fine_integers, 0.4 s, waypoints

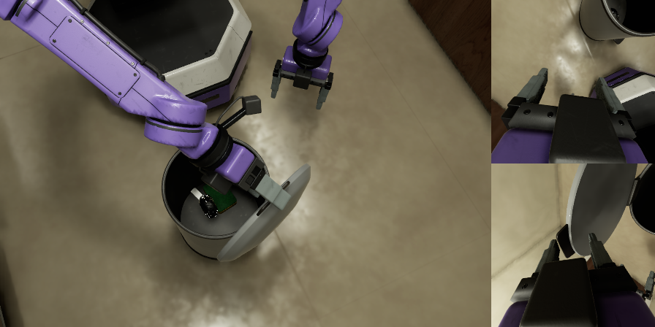R 706 -24 601, 54 47 -69, -67 -26 -70, 59. L 485 171 422, 14 -11 -98, -64 -77 0, 94. Camera 862 -158 1278, -30 17 -94, 42 91 3
70563,-2425,60058,-20106,12282,-3007,5900,48534,17121,42181,28867,-10456,2568,9400

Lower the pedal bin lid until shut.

65253,-4478,59883,-19157,11428,-3920,4100,48531,17114,42186,28804,-10618,2583,9400
